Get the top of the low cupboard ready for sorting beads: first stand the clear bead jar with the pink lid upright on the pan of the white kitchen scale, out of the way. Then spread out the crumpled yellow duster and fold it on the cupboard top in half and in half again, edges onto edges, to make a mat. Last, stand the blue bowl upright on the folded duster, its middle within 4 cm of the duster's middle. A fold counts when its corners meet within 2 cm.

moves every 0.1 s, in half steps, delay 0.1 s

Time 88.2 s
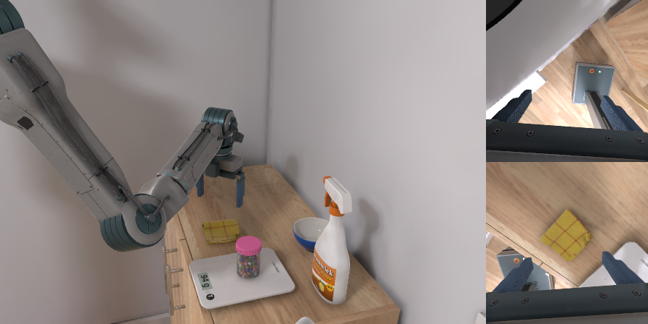C524 R481640503500600500589500454110e445608423 L292561556500600500589500454110e225451530

R594506487499498478500
R618508485499498472460
R633510484501498468460
R638510484501498467461
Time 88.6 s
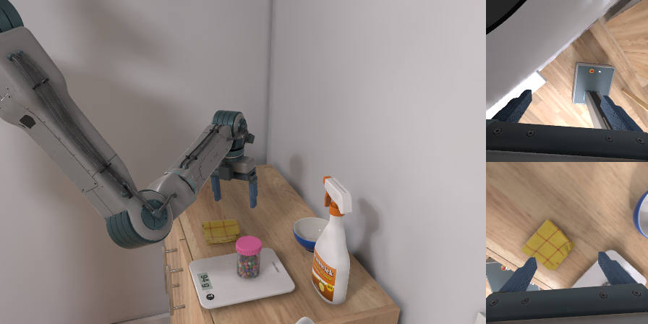C524 R495642501510599500589490455087e449606422 L292561556500600500589500454110e225451530

R636508483501498467500
R628506482501498468492
R607502485499498472500
R581502489499498478500
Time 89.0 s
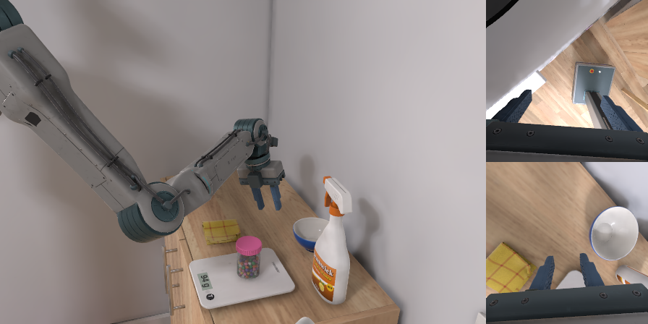C524 R518644499529596500586474456040e454602422 L293561556500600500589500454110e225451530

R550500492501498485500
hold
hold
hold
